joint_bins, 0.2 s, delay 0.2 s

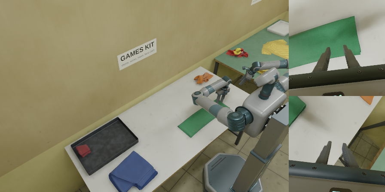R joints 35 94 -48 133 69 -63 15, 448 -482 170, 34 0 -94, 48 -86 17, 38. L joints 71 -8 -88 91 72 -100 88, 449 -171 91, -1 10 -100, -19 -98 -9, 44. Torso joints 755. Base. Camera -313 1221 1625, 59 -40 -70, -61 -79 -6

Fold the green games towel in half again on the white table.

128 128 128 128 128 128 128 75 126 117 124 109 126 133 129 88 128 128 128 128
